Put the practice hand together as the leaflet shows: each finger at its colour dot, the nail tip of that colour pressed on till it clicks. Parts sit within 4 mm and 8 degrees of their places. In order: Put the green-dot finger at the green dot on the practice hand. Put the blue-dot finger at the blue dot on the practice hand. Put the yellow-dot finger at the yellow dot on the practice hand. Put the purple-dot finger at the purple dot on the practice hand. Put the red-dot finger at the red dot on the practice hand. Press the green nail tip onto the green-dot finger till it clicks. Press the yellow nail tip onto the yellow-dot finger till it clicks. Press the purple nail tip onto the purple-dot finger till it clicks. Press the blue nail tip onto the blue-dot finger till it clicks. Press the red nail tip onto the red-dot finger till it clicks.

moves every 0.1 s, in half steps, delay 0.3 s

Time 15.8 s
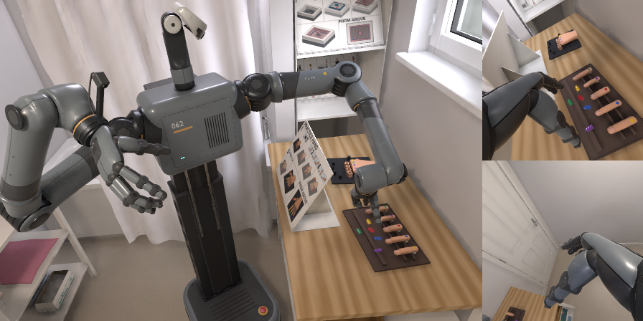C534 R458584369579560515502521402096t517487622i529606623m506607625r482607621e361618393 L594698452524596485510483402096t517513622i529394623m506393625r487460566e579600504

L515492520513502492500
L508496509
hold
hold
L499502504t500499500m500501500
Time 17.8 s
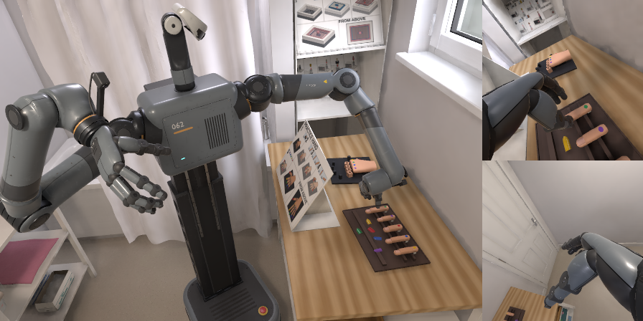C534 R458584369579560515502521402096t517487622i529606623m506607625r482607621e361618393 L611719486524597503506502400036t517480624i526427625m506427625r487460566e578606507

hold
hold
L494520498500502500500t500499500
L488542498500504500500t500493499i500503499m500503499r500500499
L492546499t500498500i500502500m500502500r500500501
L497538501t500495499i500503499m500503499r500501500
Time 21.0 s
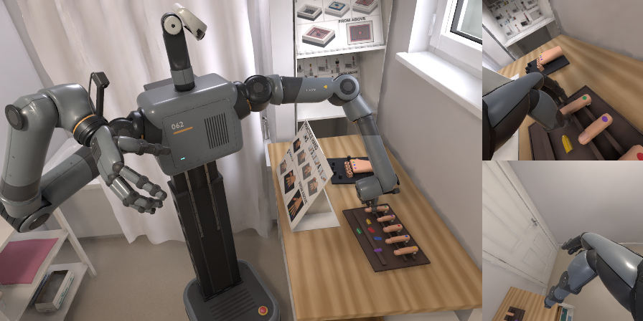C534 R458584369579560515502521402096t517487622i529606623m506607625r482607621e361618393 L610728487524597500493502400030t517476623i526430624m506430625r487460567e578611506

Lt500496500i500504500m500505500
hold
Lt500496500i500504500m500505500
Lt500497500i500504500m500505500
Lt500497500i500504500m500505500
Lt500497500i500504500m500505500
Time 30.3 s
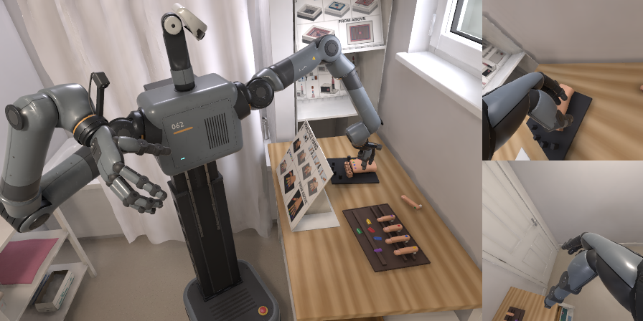C534 R458584369579560515502521402096t517487622i529606623m506607625r482607621e361618393 L619711534501600495437496422031t517477623i526429624m506429625r487460567e568584532

L565502433496536494500
L562510434496534494500
L560518436496530494500
L552534446497524495500
L542544455497518495500e519558462
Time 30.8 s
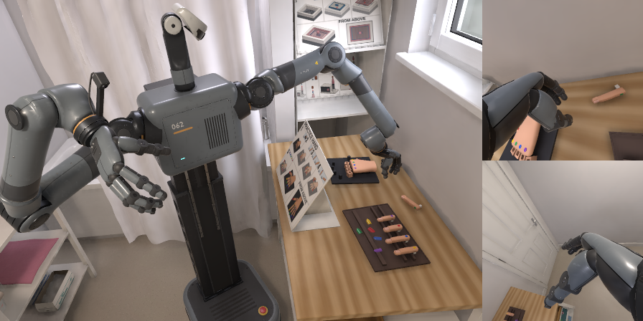C534 R458584369579560515502521402096t517487622i529606623m506607625r482607621e361618393 L637711515503600491414498449032t517477623i526429624m506429625r487460567e571590528

L535548465497512497500
L529540472499510497500
L515526488
L505508497
hold
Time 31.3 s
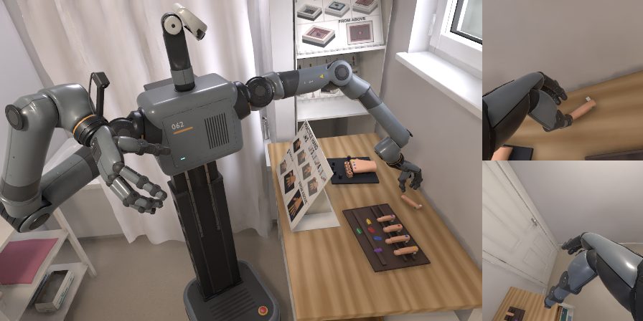C534 R458584369579560515502521402096t517487622i529606623m506607625r482607621e361618393 L651721500504599487405500468032t517477623i526429624m506429625r487460567e575604520

hold
hold
hold
L494520498504496501500
L491536497508490503500
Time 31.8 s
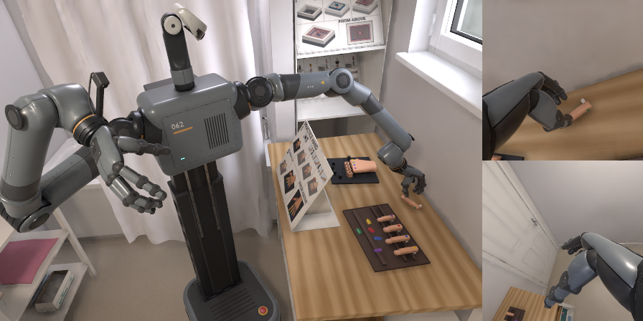C534 R458584369579560515502521402096t517487622i529606623m506607625r482607621e361618393 L653724499505599487405501470032t517477623i526429624m506429625r487460567e576608518

L493540496508492503500
L499534497504496501500
L500528500502498501500
L499520502
hold
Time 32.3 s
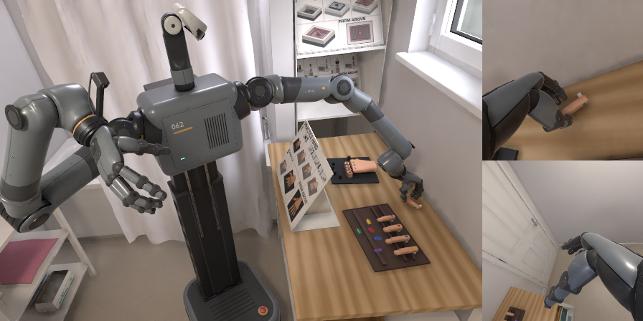C534 R458584369579560515502521402096t517487622i529606623m506607625r482607621e361618393 L651730498504600491406501466032t517477623i526429624m506429625r487460567e576613515

hold
Lm500499501
hold
hold
Lt500495500i500504500m500504501
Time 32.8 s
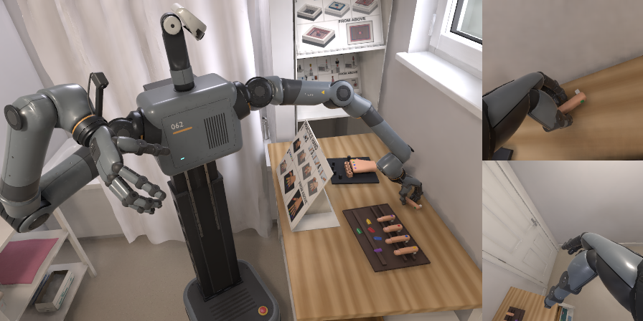C534 R458584369579559515502521402096t517487622i529606623m506607625r482607621e361618393 L651734498504600492406501465032t517477623i526429624m506429624r487460567e576617513

L498502499
L498502499i500504500m500504500
L498502499t500496500i500504500m500505500
Li500504500m500505500
Lt500496500i500504500m500505500
Lt500496500i500504500m500505500
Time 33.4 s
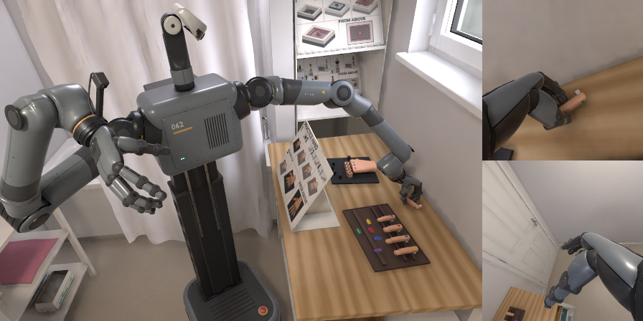C534 R458584369579560515502521402096t517487622i529606623m506607625r482607621e361618393 L652733498504600492406501465023t517473623i525433624m506433624r487460567e576617513

Lt500496500i500504500m500505500
Lt500501500i500502500m500500501
Lt501490497i500504499m500504498r500500499
L498498499t502479493i499508497m500508496r500500497
L498480499t503471488i499513495m500512493
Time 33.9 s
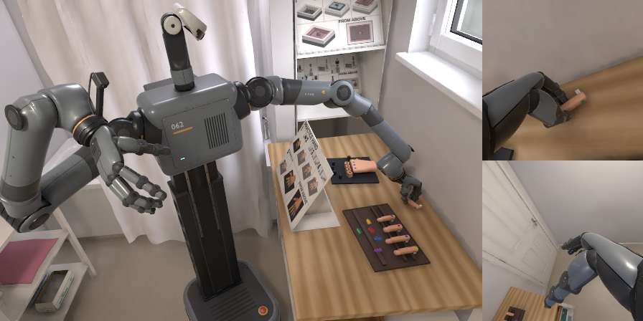C534 R458584369579560515502521402096t517487622i529606623m506607625r482607621e361618393 L651733498504600492406501465014t517469624i525438625m506439625r487460567e576617513

L498462499500498500500t503474489m500512494r500500497
L489462496500488500500t503474489i499514495m500513494r500500497
L477472492500478500500r500500497
L472484489500474500500r500500497
L470494488502472501500
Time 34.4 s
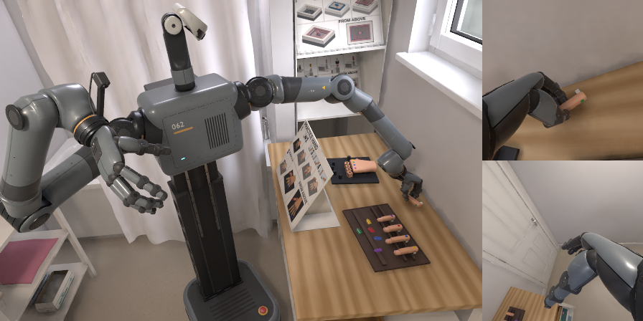C534 R459584369579560515502521402096t517487622i529606623m506607625r482607621e361618393 L651728498504600492407501463011t517466623i525438624m506439624r487460563e576613515

L470496488502470501500r500499497
L470498488502468501500
L468496487500470500500
L468496487500470500500r500499499
L468496489502470501500
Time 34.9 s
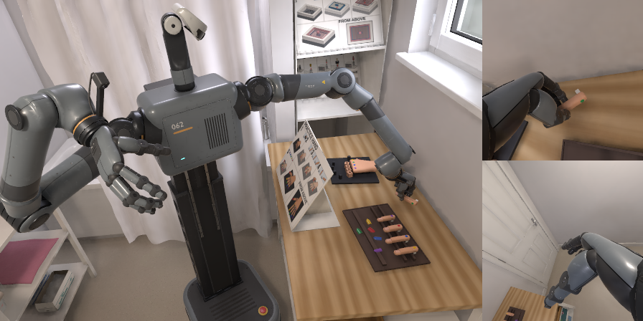C534 R458584369579560515502521402096t517487622i529606623m506607625r482607621e361618393 L643725495506600494420501440011t517466623i525438624m506439624r487459559e577608515

L468498489502470501500
L468498487500470500500
L470498488500470500500
L470498488502470501500
L470498490502470501500
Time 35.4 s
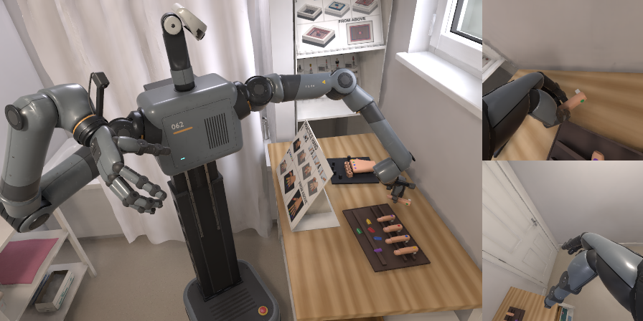C534 R458584369579560515502521402096t517487622i529606623m506607625r482607621e361618393 L635724492508600496440502420011t517466623i525438624m506439624r487458557e577608513

L468496487500470500500
L468496487500470500500
L470496488502470501500
L470496488502470501500
L470498488500470500500
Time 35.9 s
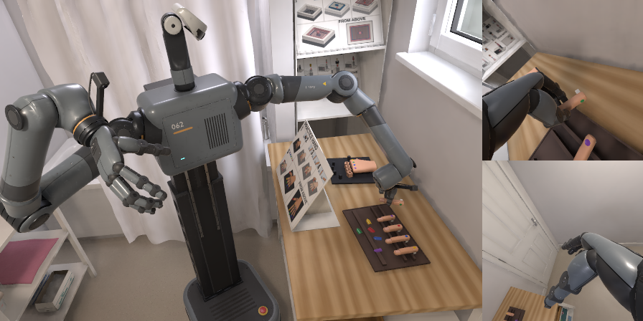C534 R458584369579560515502521402096t517487622i529606623m506607625r482607621e361618393 L626723489509600499466502406011t517466623i525438624m506439624r487458557e577610510

L470498490500470500500
L470498490502470501500
L472502489502472501500
L480512491500480500500
L490520499500490500500
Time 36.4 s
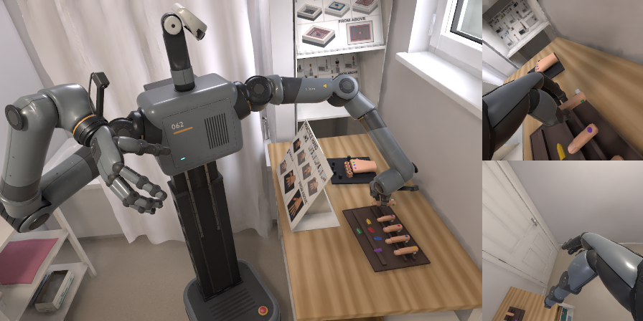C534 R458584369579560515502521402096t517487622i529606623m506607625r482607621e361618393 L618723486509600502494503400011t517466623i525438624m506439624r487458557e578612508

L496524501e499512485
L498522499
L501512498
hold
hold
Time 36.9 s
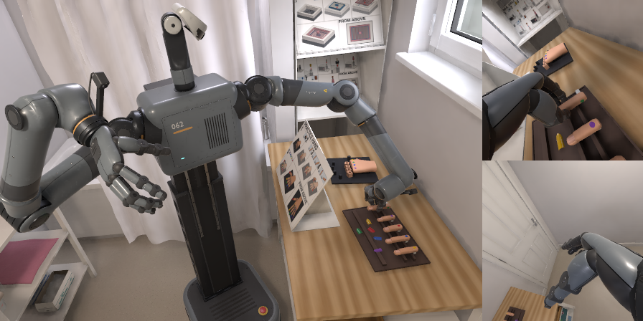C534 R458584369579560515502521402096t517487622i529606623m506607625r482607621e361618393 L614727485508600504506503400011t517466623i525438624m506439624r487458557e577616504

hold
Lt502487496i499508498m500507498
Lt500501500i500501500m500501500
Li500499500m500499500
Lt500501500i500498500m500498500
Lt500501500i500498500
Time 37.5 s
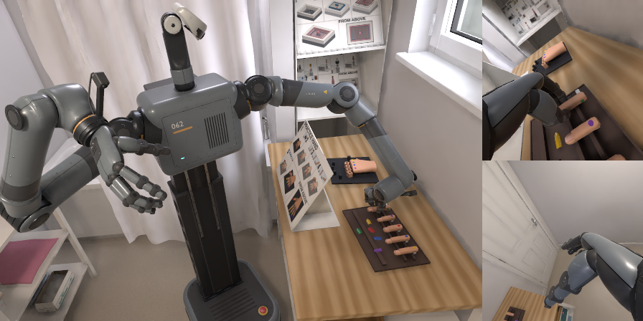C534 R458584369579560515502521402096t517487622i529606623m506607625r482607621e361618393 L614728485508600504506503400012t517467623i525438625m506439625r487458557e577616503

Lt500502500i500497500m500497500
Lt500508500i501494500m500493500r500501503
Lt500507500m500494500r500502506
Lr500502506
Lr500501506
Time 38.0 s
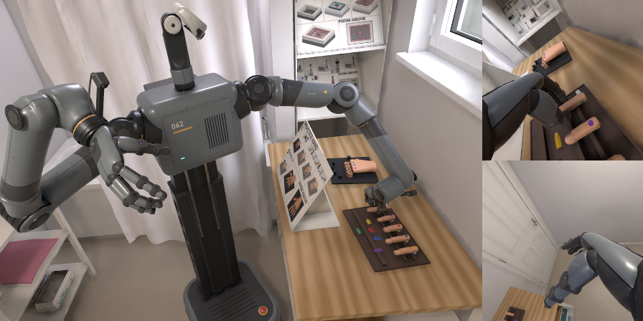C534 R458584369579560515502521402096t517487622i529606623m506607625r482607621e361618393 L614728485508600504506503400017t517470623i525435625m506436625r487458557e577616503

hold
hold
Lr500500501
hold
L500496500
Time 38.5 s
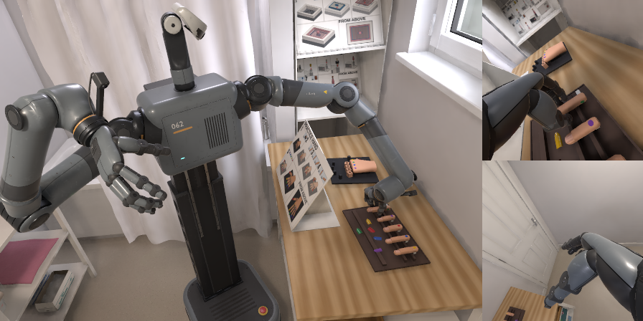C534 R458584369579560515502521402096t517487622i529606623m506607625r482607621e361618393 L614728485508600504506503400030t516476623i526430625m506430625r487460566e577616503

L500490500
L500482500
L500474500
L500470500
L500470500
L498478499
L500490500
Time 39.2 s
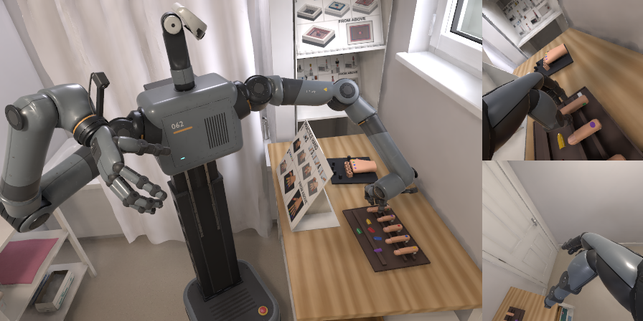C534 R458584369579560515502521402096t517487622i529606623m506607625r482607621e361618393 L614724484508600504506503400030t516476623i526430625m506430625r487460566e578614505

hold
hold
hold
hold
L516502501496500494500
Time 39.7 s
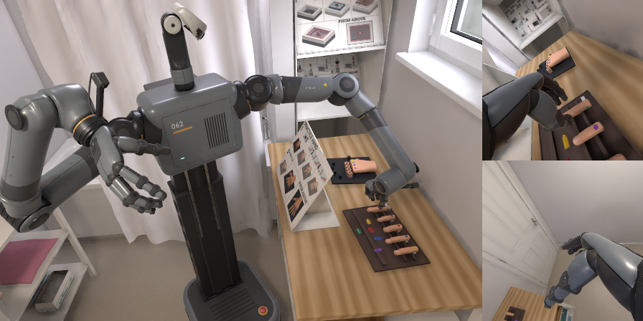C534 R458584369579560515502521402096t517487622i529606623m506607625r482607621e361618393 L614720484508600504506503400030t516476623i526430625m506430625r487460566e578610507

L533504503492502487500
L539502503491504484500
L540502501488504485500
L540504501490504486500
L534508501492504487500
L521512501494502492500
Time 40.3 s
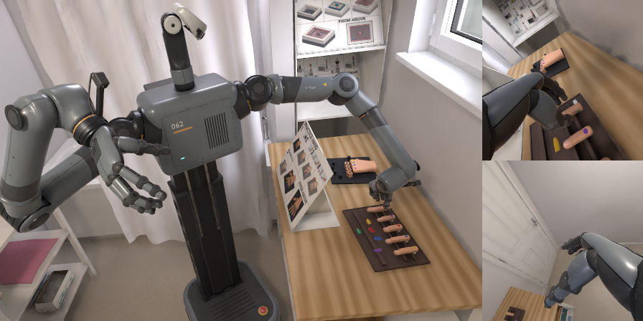C534 R458584369579560515502521402096t517487622i529606623m506607625r482607621e361618393 L620720485516599499505498400030t516476623i526430625m506430625r487460566e578610508

L506514502497500497500
L499516502
L499516504
L499516502
L499514502
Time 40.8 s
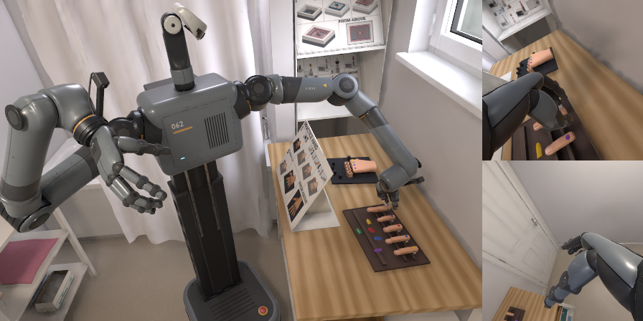C534 R458584369579560515502521402096t517487622i529606623m506607625r482607621e361618393 L628723485524597492502491400030t516476623i526430625m506430625r487460566e578611508

L501514503
L500516500
L499512497
hold
L499494502
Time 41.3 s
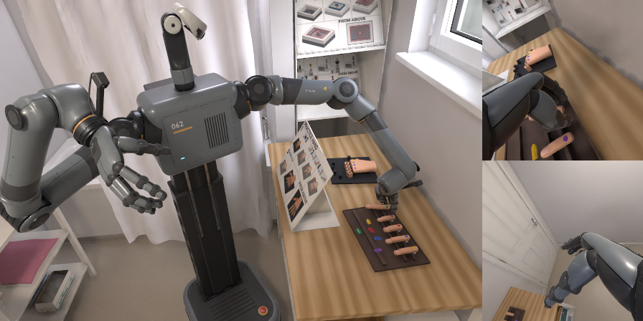C534 R458584369579560515502521402096t517487622i529606623m506607625r482607621e361618393 L628727485524597492502491400030t516476623i526430625m506430625r487460566e577614507

L498482506
L498468506
L492462504501500503500
L480472502505502510500
L468486500508502515500
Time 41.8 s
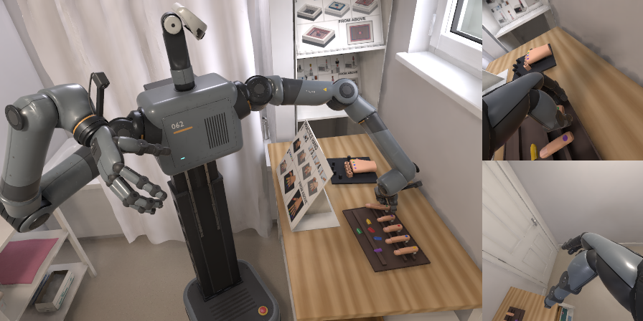C534 R458584369579560515502521402096t517487622i529606623m506607625r482607621e361618393 L627727485524597492502491400030t516476623i526430625m506430625r487460566e577614507

L463494498507500517500
L463496498507500517500
L465496499507500517500
L468494500508500515500
L480496502
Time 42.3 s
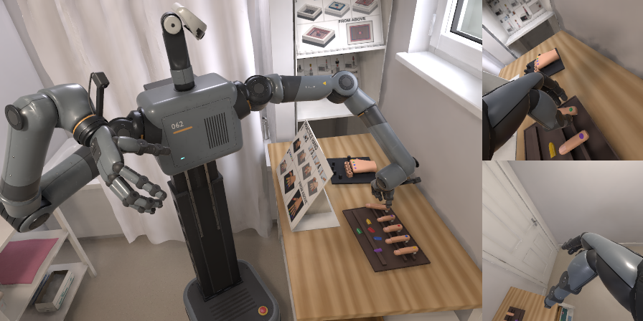C534 R458584369579560515502521402096t517487622i529606623m506607625r482607621e361618393 L621721486515599496502496400030t516476623i526430625m506430625r487460566e578609509

hold
hold
L500500500
hold
hold
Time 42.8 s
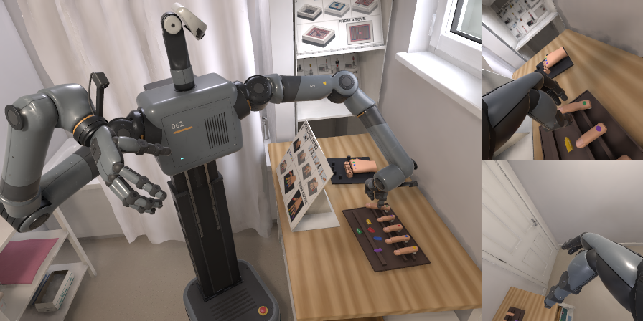C534 R458584369579560515502521402096t517487622i529606623m506607625r482607621e361618393 L614720486505600500502500400030t516476623i526430625m506430625r487460566e578609509

hold
L501502503500510500500t500499500i500501500m500501500
L501504504500518500500
L499504508499520502500
L499504508499522502500
L500504506500522500500
L502504507501522498500
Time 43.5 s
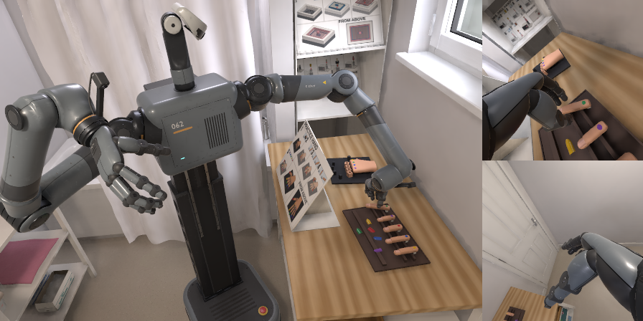C534 R458584369579560515502521402096t517487622i529606623m506607625r482607621e361618393 L614721487505600500493500400028t517476623i526431625m506431625r487460566e578609510

L502504507500522500500
L500504506500520500500
L500506506500520500500
L500512506500520500500
L501524504500512500500
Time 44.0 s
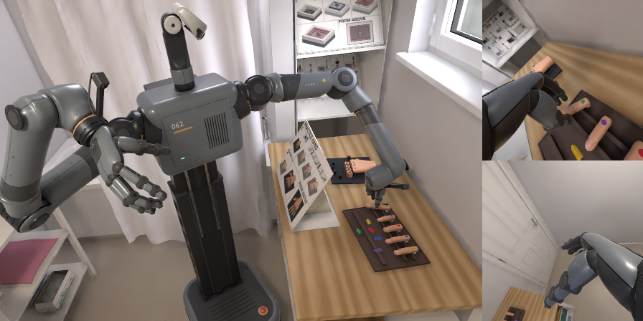C534 R458584369579560515502521402096t517487622i529606623m506607625r482607621e361618393 L614722489505600499473500404028t517476623i526431625m506431625r487460566e577607512

L501534503500506500500
L499526502
hold
hold
hold
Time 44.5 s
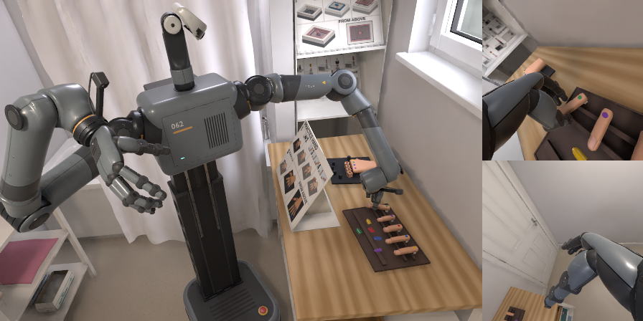C534 R458584369579560515502521402096t517487622i529606623m506607625r482607621e361618393 L615728490504600498461500408028t517476623i526431625m506431625r487460566e577609512

hold
Lt500498500i500504500m500503500
Lt500496500i499506500m500505500
Li499506500m500505500
Lt500496501i499506500m500505500
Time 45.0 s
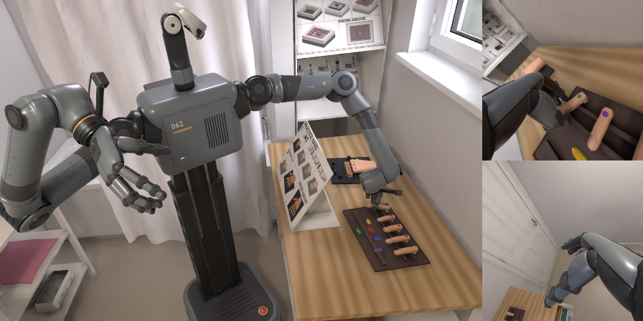C534 R458584369579560515502521402096t517487622i529606623m506607625r482607621e361618393 L614728490505600498461500408028t517476623i526431625m506431625r487460566e577609512

Li499506500m500505500
Lt500496500i499507500m500505500
Lt500500499i500501499m500505499
Lt501492498i500505498m500502499
Lt502480495i499509497m500506497r500499498
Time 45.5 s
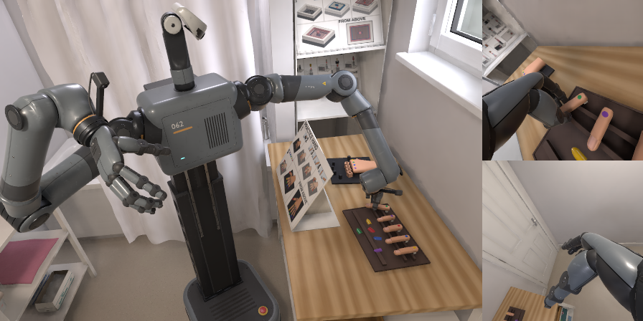C534 R458584369579560515502521402096t517487622i529606623m506607625r482607621e361618393 L614728490505600498461500408016t516472624i525439625m506439625r487460566e577609512

Lt503470490i499514495m500510495r500500497
Lt504469488i499516494m500513494
Li499518493m500514493r500500497
Lr500500497
L500494500
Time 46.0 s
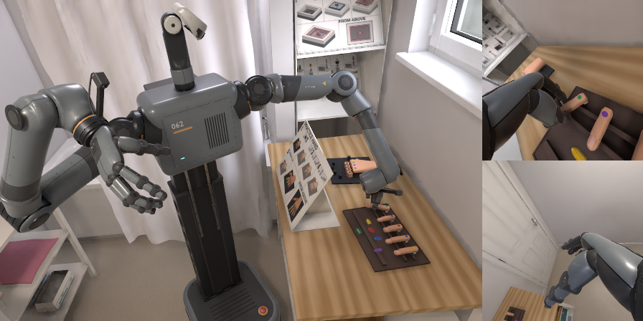C534 R458584369579560515502521402096t517487622i529606623m506607625r482607621e361618393 L614728490505600498461500408013t516469624i525440625m506440625r487459565e577609512

L498466506r500500497
L497434516500498500500
L491424539500494500500
L481432563499492502500r500499498
L476458585499490502500
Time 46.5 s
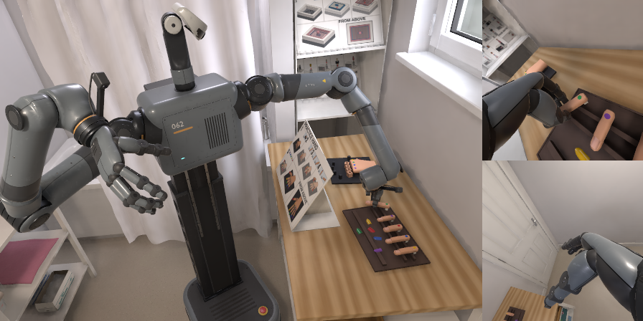C534 R459584369579560515502521402096t517487622i529606623m506607625r482607621e361618393 L614723491505600498461500408012t516469624i525440625m506440625r487460560e577607513

L473484599501490503500
L471498604501490504500r500499499
L471500604499490504500
L471498604499488502500
L471498604501488503500
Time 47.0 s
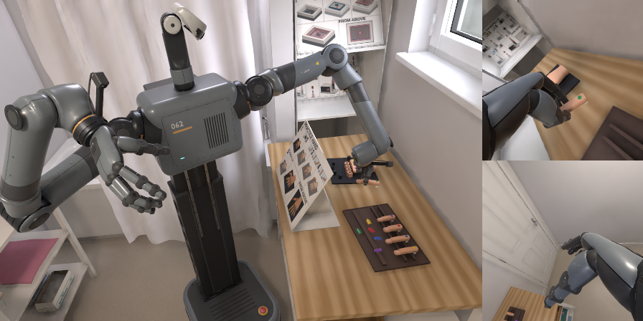C534 R458584369579559515502521402096t517487622i529606623m506607625r482607621e361618393 L608711512504600499469500405012t516469624i525440625m506440625r487459557e572591526

L469498604501490503500
L471498604499490502500
L471500604499490502500
L473502601501490503500
L478516577501490503500
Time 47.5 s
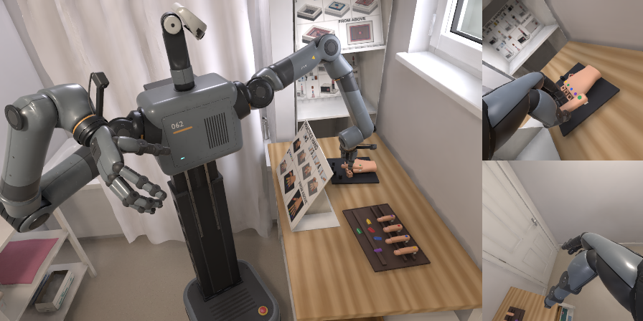C534 R458584369579559515502521402096t517487622i529606623m506607625r482607621e361618393 L600711540501600499479499402012t516469624i525440625m506440625r487458557e567583532

L486530548500492500500
L492524523500496500500
L497508508502498501500
hold
L501498498
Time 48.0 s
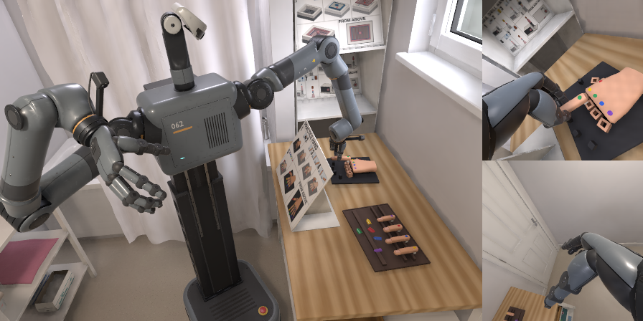C534 R458584369579560515502521402096t517487622i529606623m506607625r482607621e361618393 L594716561500600499487499401012t516469624i525440625m506440625r487458557e566583534

hold
hold
hold
L503506499499500504500
L504512495495500509500
L504512495494500511500
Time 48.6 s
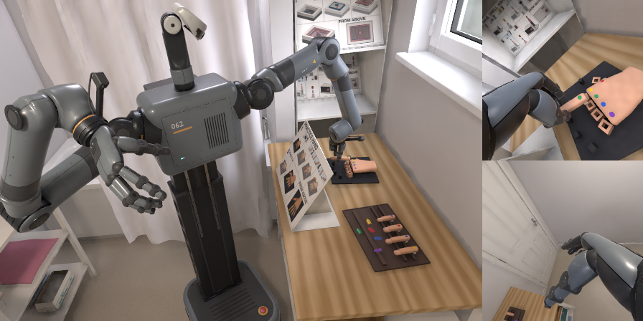C534 R458584369579560515502521402096t517487622i529606623m506607625r482607621e361618393 L594716561500600499488499401012t516469624i525440625m506440625r487458557e567584534

L506510496497500508500
L503510499499500504500
L501510503
L501508504
L501506504t506471488r500499499
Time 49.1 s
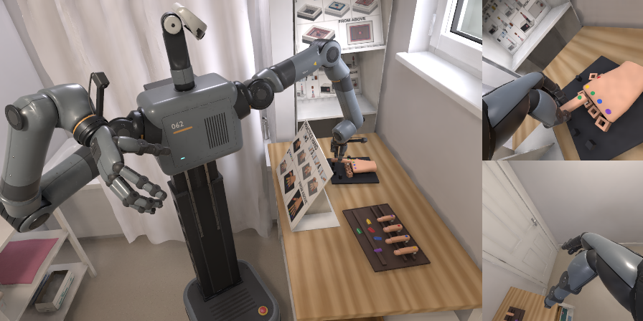C534 R458584369579560515502521402096t517487622i529606623m506607625r482607621e361618393 L595718560494600497488496401012t516469624i525440625m506440625r487458557e568587533

L499506502503500499500
L500506500506500496500
L496508499507500492500
L494510498504500487500
L494512498503500486500
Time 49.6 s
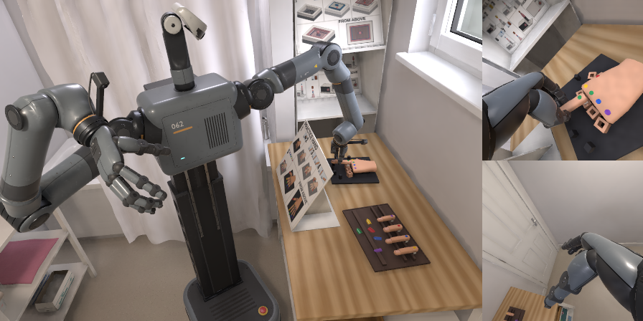C534 R458584369579560515502521402096t517487622i529606623m506607625r482607621e361618393 L595721561493600497488496401012t516469624i525440625m506440625r486457556e569589533

L496514501500500487500
L497514501499500489500
L497512501498500493500
hold
L498506499500500500500
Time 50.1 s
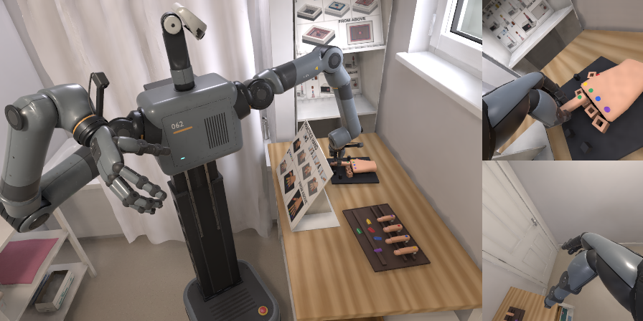C534 R458584369579560515502521402096t517487622i529606623m506607625r482607621e361618393 L595723560504600500488500401012t517469624i525440625m506440624r486457556e569592532

hold
hold
Lt504477492i499513495m500510495
Lt501492498i500505499m500504499
Lt500501500i500499500m500499500
